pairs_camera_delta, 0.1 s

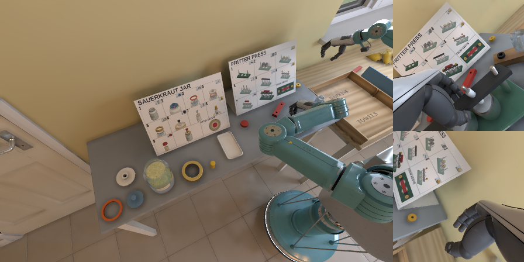R 737 -417 1028, 2 45 89, -79 -54 29, 34, tips 15 22 124, 21 71 126, 4 72 125. L 500 -71 911, 2 51 86, 41 78 -48, 29, tips 15 -24 124, 21 -68 125, 4 -68 125. Base. Camera 846, -4 -54 -84

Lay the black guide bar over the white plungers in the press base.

R: position x=+0 y=+0 z=+0 grip=-1 thumb thumb_x=+0 thumb_y=+0 thumb_z=+0 index index_x=+0 index_y=+1 index_z=+0 middle middle_x=+0 middle_y=+0 middle_z=+0 | L: position x=+0 y=+0 z=+0 grip=+12 thumb thumb_x=+0 thumb_y=+7 thumb_z=+0 index index_x=+0 index_y=-7 index_z=+0 middle middle_x=+0 middle_y=-6 middle_z=+0 | base forward=+0 left=+0 turn_left=+0.0
